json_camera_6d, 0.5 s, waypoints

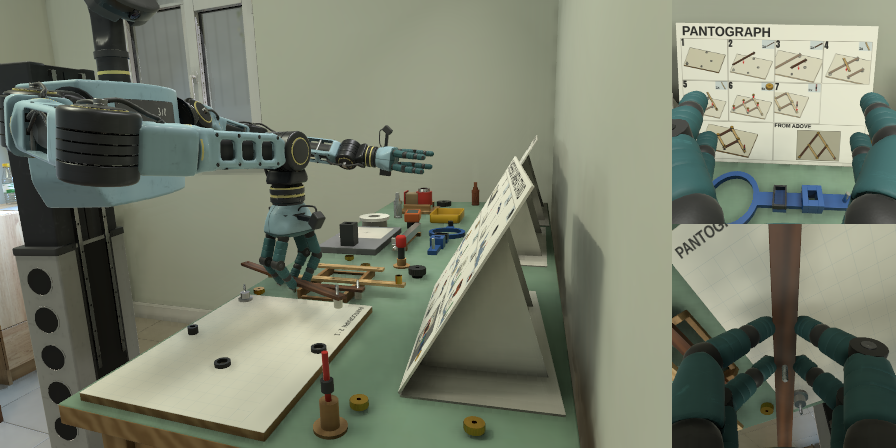R -76 94 851, 5 98 20, -76 16 -63, 12, tips 19 -13 130, 19 15 131, -19 14 131, -19 -13 131. L 243 -170 1330, 93 14 -32, -35 20 -92, 112, tips 19 66 131, 19 -66 131, -19 -66 131, -19 66 131. Base. Camera 326, -5 -98 -20
{"right": {"position": [-0.076, 0.094, 0.851], "rotation": [0.650, 0.122, -0.750, -0.758, 0.164, -0.631], "gripper": 0.012, "thumb": [0.019, -0.013, 0.130], "index": [0.019, 0.015, 0.131], "middle": [-0.019, 0.014, 0.131], "ring": [-0.019, -0.013, 0.131]}, "left": {"position": [0.243, -0.170, 1.330], "rotation": [0.064, -0.969, -0.239, -0.349, 0.203, -0.915], "gripper": 0.112, "thumb": [0.019, 0.066, 0.131], "index": [0.019, -0.066, 0.131], "middle": [-0.019, -0.066, 0.131], "ring": [-0.019, 0.066, 0.131]}, "base": [0.000, 0.000, 0.000]}

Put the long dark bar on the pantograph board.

{"right": {"position": [-0.093, 0.124, 0.808], "rotation": [0.555, 0.144, -0.819, -0.831, 0.131, -0.540], "gripper": 0.001, "thumb": [0.019, 0.005, 0.122], "index": [0.019, -0.014, 0.115], "middle": [-0.019, -0.014, 0.116], "ring": [-0.019, 0.014, 0.115]}, "left": {"position": [0.244, -0.170, 1.330], "rotation": [0.065, -0.969, -0.239, -0.348, 0.202, -0.915], "gripper": 0.112, "thumb": [0.019, 0.066, 0.131], "index": [0.019, -0.066, 0.131], "middle": [-0.019, -0.066, 0.131], "ring": [-0.019, 0.066, 0.131]}, "base": [0.000, 0.000, 0.000]}
